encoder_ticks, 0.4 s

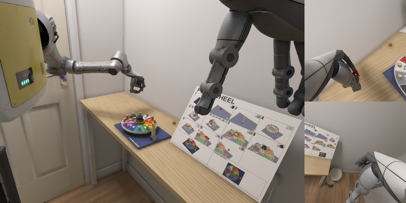R joints 46 83 -12 118 -101 91 -138, 515 -332 438, 0 0 -100, 100 0 0, 104, tips 9 -10 133, 25 112 135, 7 113 135, -11 113 131. L joints -16 58 3 126 28 -73 52, 455 540 141, 0 1 -100, -91 -42 -1, 6, tips 17 -36 122, 18 -67 123, 7 -48 68, -11 -47 60. Torso joints 822. Base. Camera 359 -524 519, 17 91 -38, 99 -16 5
2569,2991,1909,3389,893,3081,477,104,9,-10,133,25,112,135,7,113,135,-11,113,131,1868,2705,2081,3481,2368,1221,2635,6,17,-36,122,18,-67,123,7,-48,68,-11,-47,60,822,0,0,2048

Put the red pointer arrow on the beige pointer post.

2566,2991,1910,3391,893,3078,478,104,9,-10,133,25,112,135,7,113,135,-11,113,131,2005,2628,1900,3569,2239,1043,2750,0,17,-44,120,19,-60,120,7,-48,67,-11,-47,60,824,0,0,2048
